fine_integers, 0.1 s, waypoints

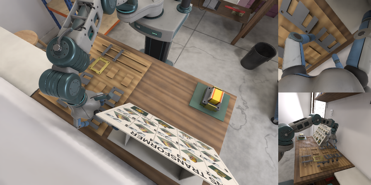R 718 89 63, -1 0 -100, 100 -1 -1, 83, tips 0 -51 157, 124 0 138, 0 51 157, -124 0 138. Base. Camera 758 335 617, -37 -21 -91, -51 86 1
71837,8907,6324,-22316,-22015,106,8287,0,-5058,15738,12408,0,13806,0,5129,15733,-12408,0,13809,0,0,0

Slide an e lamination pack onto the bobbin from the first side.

72005,9308,6244,-22313,-22122,-4,8327,0,-5054,15742,12393,0,13723,0,5238,15732,-12340,0,13775,12,1,7
